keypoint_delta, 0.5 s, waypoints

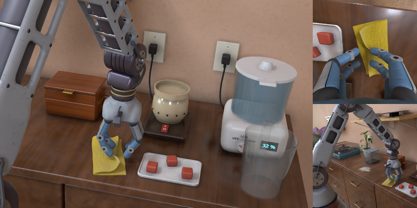R -42 622 933, -1 100 1, -100 -1 5, 24, tips 18 -20 146, 18 20 146, -18 20 146, -18 -20 146. Camera 650, 4 46 89, 100 -8 0

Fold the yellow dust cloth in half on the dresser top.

R498445482518499499486500501t500490500i500509500m500510500r500491500
